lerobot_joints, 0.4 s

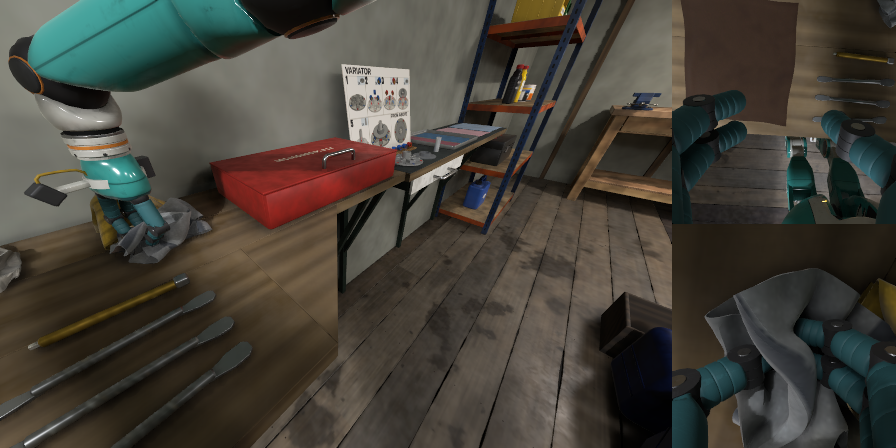R joints 89 15 -86 31 96 -73 11, 615 -65 838, 5 2 -100, 93 37 6, 1, tips 0 -7 138, 12 12 142, -12 11 142. L joints 121 72 -80 106 -69 93 -28, 430 188 1192, 21 0 -98, 0 -100 0, 50, tips 0 34 145, 12 -33 147, -12 -33 147. Torso joints 485. Base. Head -46 32. Camera 171 -64 1064, 59 -61 -53, -72 -70 0
{"right_j1.pos": 89.2, "right_j2.pos": 15.2, "right_j3.pos": -86.4, "right_j4.pos": 30.7, "right_j5.pos": 96.1, "right_j6.pos": -72.7, "right_j7.pos": 11.0, "right_grip.pos": 1, "right_thumb_x.pos": 0.0, "right_thumb_y.pos": -7.1, "right_thumb_z.pos": 138.1, "right_index_x.pos": 11.5, "right_index_y.pos": 11.5, "right_index_z.pos": 142.1, "right_middle_x.pos": -11.5, "right_middle_y.pos": 11.3, "right_middle_z.pos": 141.7, "left_j1.pos": 120.9, "left_j2.pos": 71.7, "left_j3.pos": -80.2, "left_j4.pos": 106.4, "left_j5.pos": -69.0, "left_j6.pos": 92.7, "left_j7.pos": -28.3, "left_grip.pos": 40, "left_thumb_x.pos": 0.0, "left_thumb_y.pos": 34.1, "left_thumb_z.pos": 145.4, "left_index_x.pos": 11.5, "left_index_y.pos": -32.9, "left_index_z.pos": 146.6, "left_middle_x.pos": -11.5, "left_middle_y.pos": -33.2, "left_middle_z.pos": 146.7, "t1.pos": 485.3, "forward.pos": 0.0, "left.pos": 0.0, "turn_left.pos": 0.0, "pan.pos": -45.8, "tilt.pos": 31.9}

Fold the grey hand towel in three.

{"right_j1.pos": 88.6, "right_j2.pos": 17.1, "right_j3.pos": -86.5, "right_j4.pos": 34.3, "right_j5.pos": 95.5, "right_j6.pos": -70.9, "right_j7.pos": 12.9, "right_grip.pos": 0, "right_thumb_x.pos": 0.0, "right_thumb_y.pos": -4.0, "right_thumb_z.pos": 139.4, "right_index_x.pos": 11.5, "right_index_y.pos": 5.5, "right_index_z.pos": 142.4, "right_middle_x.pos": -11.5, "right_middle_y.pos": 7.5, "right_middle_z.pos": 142.8, "left_j1.pos": 120.9, "left_j2.pos": 71.7, "left_j3.pos": -80.2, "left_j4.pos": 106.3, "left_j5.pos": -69.0, "left_j6.pos": 92.7, "left_j7.pos": -28.4, "left_grip.pos": 40, "left_thumb_x.pos": 0.0, "left_thumb_y.pos": 33.8, "left_thumb_z.pos": 145.4, "left_index_x.pos": 11.5, "left_index_y.pos": -32.6, "left_index_z.pos": 146.5, "left_middle_x.pos": -11.5, "left_middle_y.pos": -33.3, "left_middle_z.pos": 146.6, "t1.pos": 485.3, "forward.pos": 0.0, "left.pos": 0.0, "turn_left.pos": 0.0, "pan.pos": -45.8, "tilt.pos": 31.9}
